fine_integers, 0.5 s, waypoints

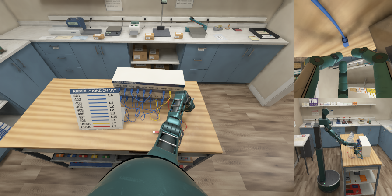R 644 -319 50, 63 -40 -67, 78 32 54, 20, tips 0 -10 153, 25 15 152, -14 8 152. Base. Head 0 50. Camera 107 0 755, 64 0 -77, 0 -100 0
64351,-31939,4960,14636,17834,1238,2041,0,-1020,15267,2547,1470,15216,-1378,795,15246,0,0,0,-11,8721

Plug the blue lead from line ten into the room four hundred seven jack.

64950,-32140,2360,14654,17836,1273,2040,0,-1013,15267,2559,1462,15211,-1400,808,15312,5,0,5,-11,8721
